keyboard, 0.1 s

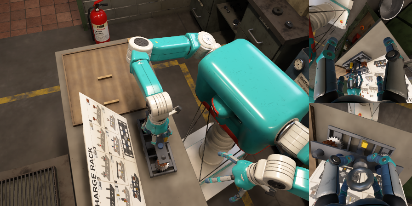R 38 883 415, 0 100 0, -22 1 -98, 44, tips 0 -28 123, 29 0 123, 0 30 122, -29 0 123. L 263 818 235, -34 92 20, 20 28 -94, 126, tips 0 73 123, 73 0 123, 0 -73 123, -73 0 123. Camera 1005, 3 85 53, 100 -3 0

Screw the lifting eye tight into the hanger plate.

R> x4 thumb 0 -3 1 index 4 0 1 middle 0 4 2 ring -4 0 1
